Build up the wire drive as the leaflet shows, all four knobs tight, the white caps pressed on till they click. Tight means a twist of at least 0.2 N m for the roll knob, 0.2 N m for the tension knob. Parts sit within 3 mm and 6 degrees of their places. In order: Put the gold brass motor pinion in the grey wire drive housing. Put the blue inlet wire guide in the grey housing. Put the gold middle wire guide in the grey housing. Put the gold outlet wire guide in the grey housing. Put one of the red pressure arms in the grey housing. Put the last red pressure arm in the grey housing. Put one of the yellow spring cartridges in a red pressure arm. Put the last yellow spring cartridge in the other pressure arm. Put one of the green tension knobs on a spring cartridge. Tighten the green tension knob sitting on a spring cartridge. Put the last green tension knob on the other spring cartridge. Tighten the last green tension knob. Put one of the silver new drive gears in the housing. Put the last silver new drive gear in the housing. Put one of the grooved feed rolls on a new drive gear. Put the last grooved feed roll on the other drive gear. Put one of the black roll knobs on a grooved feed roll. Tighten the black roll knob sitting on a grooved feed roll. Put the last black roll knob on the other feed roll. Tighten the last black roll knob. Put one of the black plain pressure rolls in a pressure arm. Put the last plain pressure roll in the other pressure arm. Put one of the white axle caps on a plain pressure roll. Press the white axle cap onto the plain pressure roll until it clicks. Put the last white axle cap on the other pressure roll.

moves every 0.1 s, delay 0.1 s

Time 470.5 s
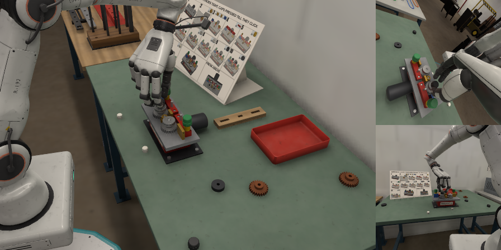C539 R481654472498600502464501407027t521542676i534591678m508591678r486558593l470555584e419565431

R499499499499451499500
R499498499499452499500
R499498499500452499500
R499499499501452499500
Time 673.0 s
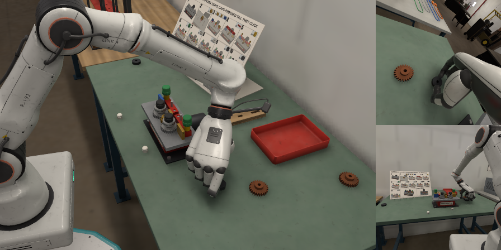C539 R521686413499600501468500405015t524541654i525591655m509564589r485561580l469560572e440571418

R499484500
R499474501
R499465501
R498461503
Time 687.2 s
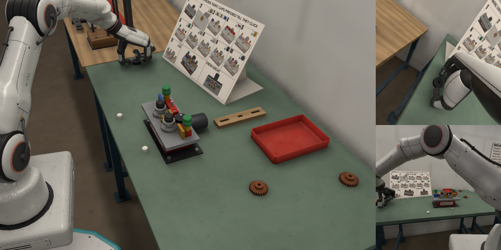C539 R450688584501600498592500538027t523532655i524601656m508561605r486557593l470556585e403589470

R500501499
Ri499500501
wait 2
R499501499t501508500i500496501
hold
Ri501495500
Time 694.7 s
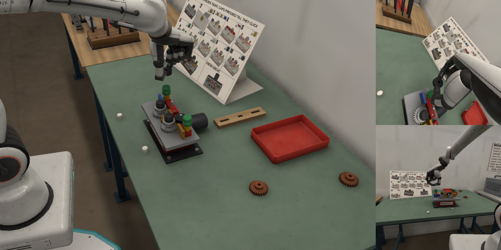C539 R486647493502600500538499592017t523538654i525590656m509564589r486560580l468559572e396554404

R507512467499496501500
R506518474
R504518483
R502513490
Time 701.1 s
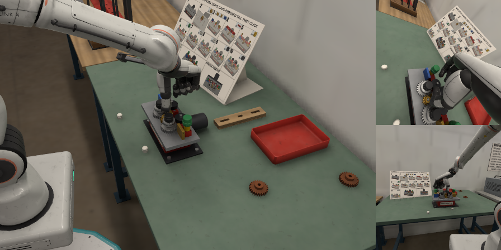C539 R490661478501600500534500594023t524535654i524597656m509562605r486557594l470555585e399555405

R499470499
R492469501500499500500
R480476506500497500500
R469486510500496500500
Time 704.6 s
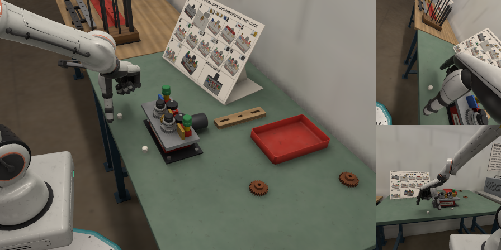C539 R444672492502600500516500599098t522486676i522648676m509562605r486557594l470555585e383555393

hold
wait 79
R499500499t500509502i500497501
R499501499t500515502i500491502
R500503499t500517501i500489501
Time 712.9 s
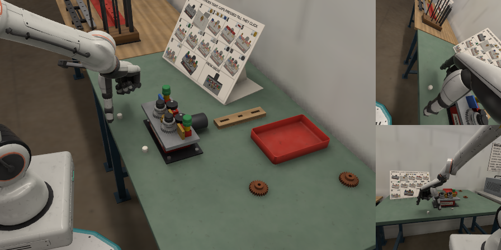C539 R444672492502600500516500599097t521486675i521648676m509562605r486557594l470555585e383555393

R500504499t500512500i500489501
R500505499t500510500i500489500
R500506500t500512500i500487500
R500506499t500514500i500489500
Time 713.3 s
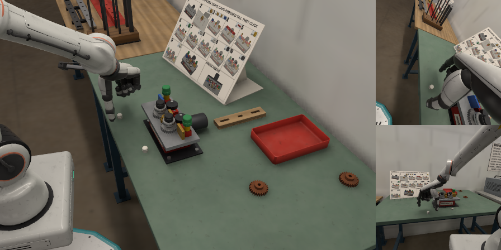C539 R444674492502600500516500599071t522505677i522633678m509562605r486557594l470555585e384555394

R500506499t500511500i500488500
R500507498t500509500i500488500
R500508498t500509500i500488500
R500507499t500508500i500488500
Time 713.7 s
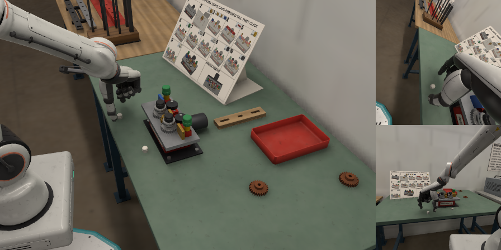C539 R444677492502600500516500599048t522520677i522616678m509562605r486557594l470555585e385555395

R500506499t500509500i500488500
R500506499t500509500i500488500
R500505500t500510500i500488500
R500504500t500510500i500495500
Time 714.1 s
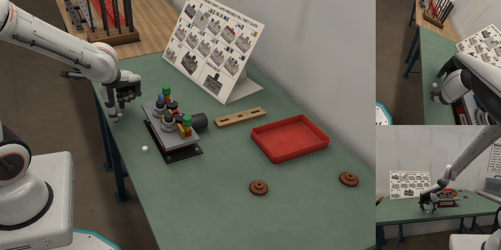C539 R444680492502600500516500599029t521531677i522601678m509562605r486557594l470555585e387554397

R500504500t500504500i500495500
Rt500504500
R500501499t500502499i500495499r500500499
Rt500502500i500498500r499500500
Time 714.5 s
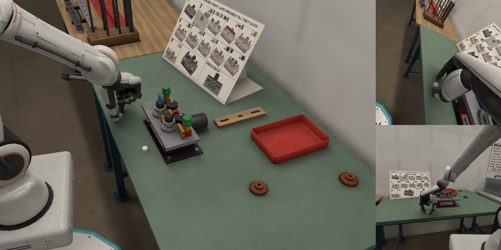C539 R444682492501600500516500599017t522539677i522594678m509562605r486557594l470555585e388554398

Rr499500500
R500499499i499501500r500500501
Rr501500500
Rt500501500i500499500
R501500499t500505499i500495499m500500499r500500499l500500499
R502500498t500502500i500498500m499500500r499500500l499500500
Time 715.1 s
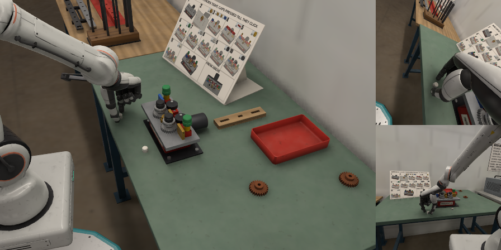C539 R444682492502600500516500599014t522541677i522592678m509562605r486557594l470555585e388554398

Rt500504499i500497499r500500499l500500499
Rt500499500i500501500r500500501l500500501
Rm500500501
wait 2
Rt500504500i500497500
Rr500500499
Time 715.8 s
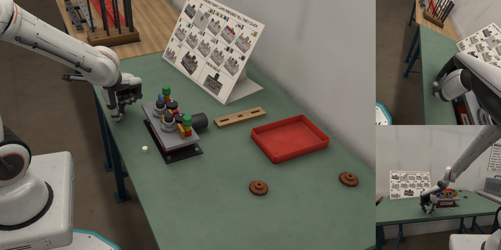C539 R444682492502600500516500599011t522543676i522590678m509562606r486557594l470555585e388554399

Rt500504500
Rt500504500i500497500
Ri500497500
Rt499503500i500497500
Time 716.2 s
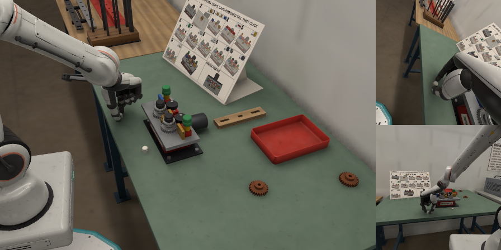C539 R444682492502600500516500599005t522548676i522587678m509562606r486557594l470555585e388554399

Rt499500500i499500500
Rt500504499i500496499m500500498r500501499l501500498
Rt501508497i501492497m500499495r500500496l501501496
Rt501510497i501490497r500500496
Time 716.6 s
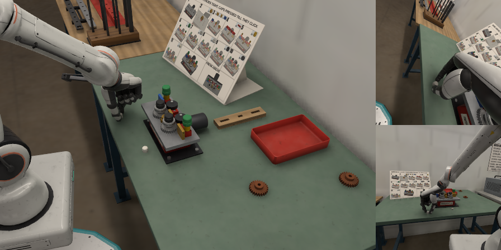C539 R444682492502600500516500599003t521549677i522585678m509562605r486557593l470555585e388554399

Rm500500495r500500496l501501496
Rt501510497m500500495r500500496l501501496
Rr500500496
Rm500500496r500501496l500501497
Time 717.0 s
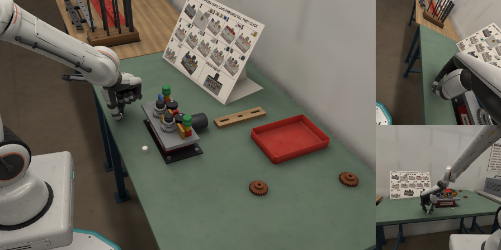C539 R444682492502600500516500599001t522550676i522583677m509562599r486557588l471557579e388554399

Rm500500496r500501496l500500497
Ri501491497m500500496r500501496l500501497
Rm500500496r500501496l500501497
Rm500501496
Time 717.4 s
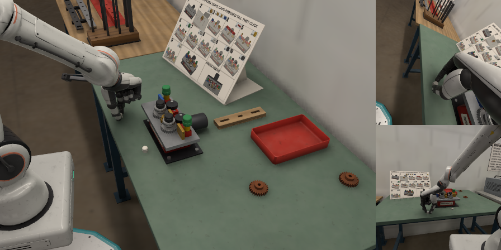C539 R444682492502600500516500599001t522550676i522584677m509562594r486558583l470558575e388554399

Rr499502498l500501498
Rm500502498
hold
Rm500501499r500502499
hold
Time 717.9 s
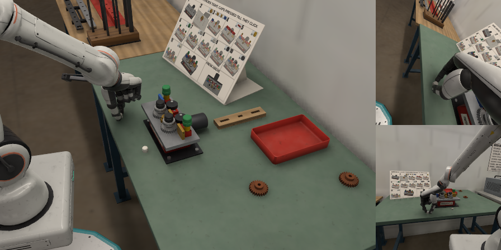C539 R444682492502600500516500599002t522550676i522584677m509564589r486561579l469559572e388554399

hold
R500499499
R500498499
R500496500
R501495500
R500494499
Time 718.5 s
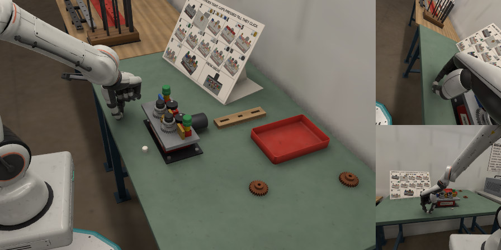C539 R444681492502600500516500599002t522550676i522584677m509564589r486561579l469559572e388554398

R500494499
hold
hold
hold
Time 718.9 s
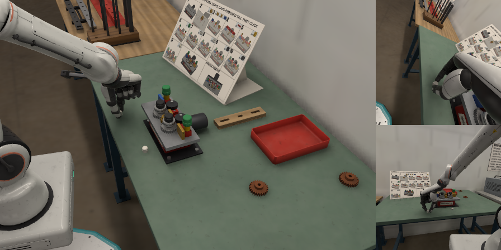C539 R444679492502600500516500599002t522550676i522584677m509564589r486561579l469559572e387554397

hold
R500492499
R500484499
R501474498
R503468498
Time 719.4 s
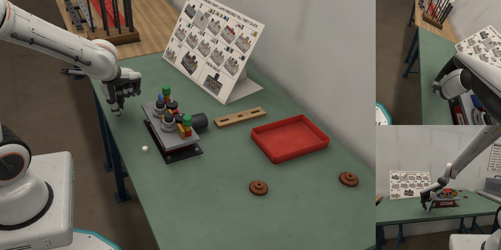C539 R444676492502600500516500599002t522550676i522584677m509564589r486561579l469559572e385555395

R503463498
R504462498
R511465496499502501500
R519471493499503501500
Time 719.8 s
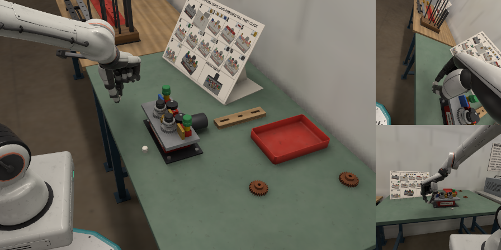C539 R446661491502600500516499599002t522550676i522584677m509564589r486561579l469559572e379556389

R527476492500504501500
R531480491500505500500
R533481490499505500500
R533481490499505500500
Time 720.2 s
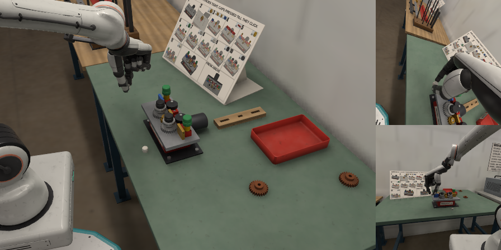C539 R456650488501600500522499597002t522550676i522584677m509564589r486561579l469559572e378556391

R533484489499506500500
R534488488499505500500
R536494487500504499500
R537500487500504499500
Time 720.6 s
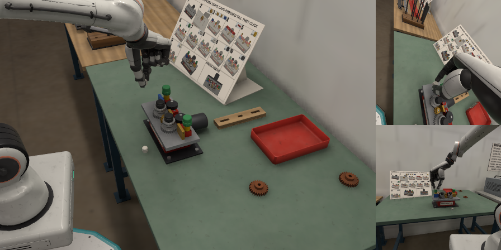C539 R471643483501600500530500595002t522550676i522584677m509564589r486561579l469559572e382555395

R537503486499504499500
R534504487499504499500
R523515491
R510525497500501499500
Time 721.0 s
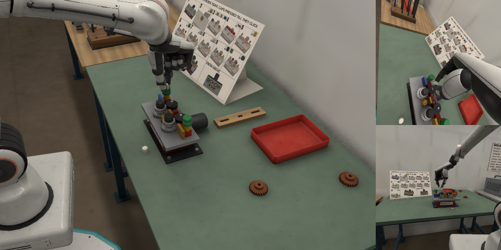C539 R487644478501600499536501593002t522550676i522584677m509564589r486561579l469559572e390554401

R502524499
R499515499
R498507499
hold
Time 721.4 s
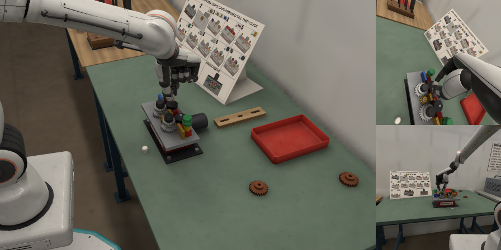C539 R490653477501600499536501593002t522550676i522584677m509564589r486561579l469559572e394554403

hold
hold
R499500499
R498501499
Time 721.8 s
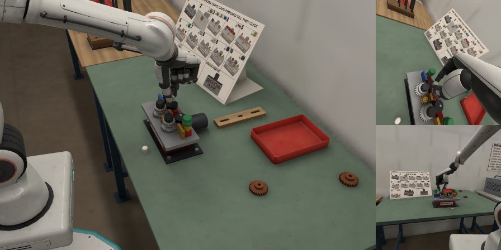C539 R490654477501600499536500593002t522550676i522584677m509564589r486561579l469559572e394554403

R498501500
R499501500
hold
hold
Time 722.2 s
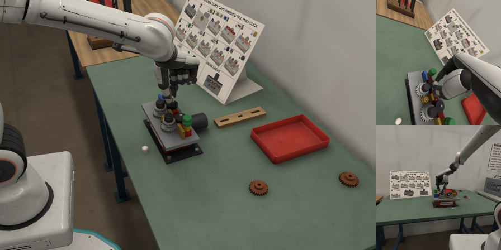C539 R489655477501600499536500593002t522550676i522584677m509564589r486561579l469559572e394554403

hold
R500500499
hold
R500500499t502510498
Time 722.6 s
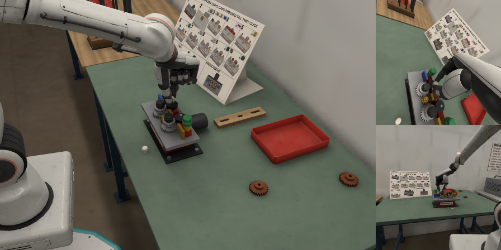C539 R489655477501600499536500593002t522550676i522584677m509564589r486561579l469559572e394554403

R500500499
hold
hold
R500499499
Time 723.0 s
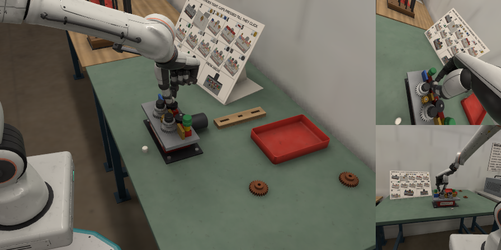C539 R489655477501600499536500593002t522550677i522584677m509564589r486561579l469559572e394554403

hold
R500500499
R500501499
hold
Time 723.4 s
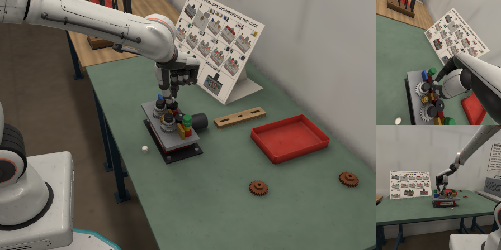C539 R490655477501600499536500593002t523550677i522584677m509564589r486561579l469559572e395554403

R500500499
R500500499
R500501499
R499501499
hold
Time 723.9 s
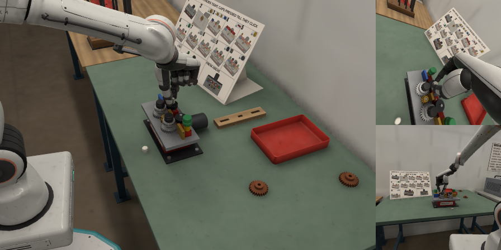C539 R490656477501600499536500593002t523550677i522584677m509564589r486561579l469559572e395554403

hold
hold
R500500499t501516494i502486495m500499501r499500501l500500501
Rt502523491i504479492
R499500499
